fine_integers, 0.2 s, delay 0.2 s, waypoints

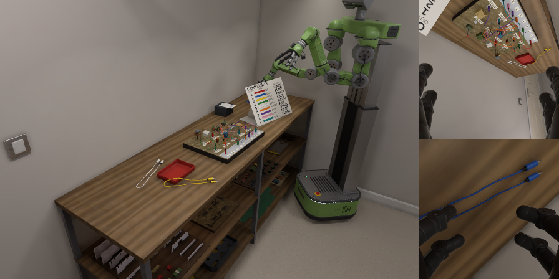R 506 -506 95, 43 -10 -90, 89 19 41, 67, tips 18 -45 146, 18 38 140, -18 39 140, -18 -38 140. L 559 120 473, 70 13 -71, -18 98 0, 126, tips 18 74 147, 18 -74 147, -18 -74 146, -18 74 147. Base. Camera 1211 1965 921, -8 -88 -47, -100 10 0
50599,-50606,9509,17582,20767,2961,6709,1846,-4517,14626,1842,3791,13955,-1842,3866,14048,-1842,-3836,13972,55946,12017,47273,-2075,23495,878,12610,1826,7417,14677,1842,-7381,14651,-1842,-7441,14646,-1842,7360,14651,0,0,0

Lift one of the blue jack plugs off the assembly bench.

51880,-48520,10078,21322,18096,4714,5316,1845,-3791,14307,1842,3338,13665,-1842,3300,13654,-1842,-3311,13611,55866,12049,47309,-2066,23549,875,12610,1828,7434,14626,1842,-7415,14638,-1842,-7431,14653,-1842,7395,14638,11,38,-7
